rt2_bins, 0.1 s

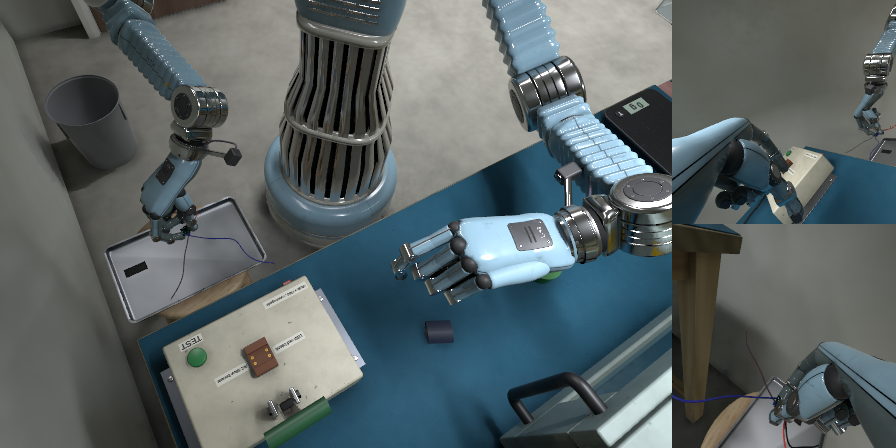R 566 -178 659, -7 30 -95, 81 -54 -23, 0, tips 18 77 126, 17 104 127, 7 68 81, -10 65 58, -22 63 51. L 642 240 906, 15 -27 -95, -37 88 -30, 23, tips 17 -56 128, 16 -122 128, 6 -69 82, -9 -63 72, -21 -61 63. Camera 880 139 1393, -49 -5 -87, -25 97 8

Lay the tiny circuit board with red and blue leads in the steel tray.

0 124 118 113 117 126 131 255 128 128 128 128 128 128 128 128 128 128 128 128 128 128 128 136 138 122 140 122 126 204 128 128 128 128 128 128 128 128 128 128 128 128 128 128 128
